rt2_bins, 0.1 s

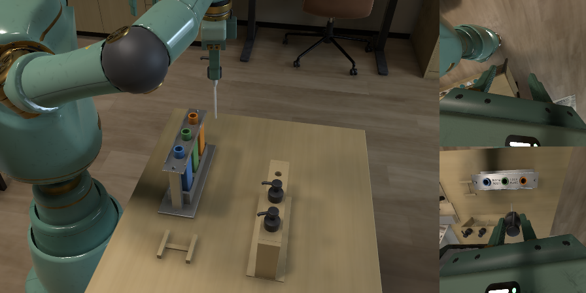R 439 -207 320, 0 -1 -100, 25 97 -1, 31. L 331 236 293, -7 11 -99, 86 51 0, 68. Base. Camera 265 -967 776, 18 73 -66, 97 -24 0

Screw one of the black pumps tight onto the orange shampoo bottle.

0 119 141 126 128 128 133 207 128 128 128 128 128 128 97 128 128 128
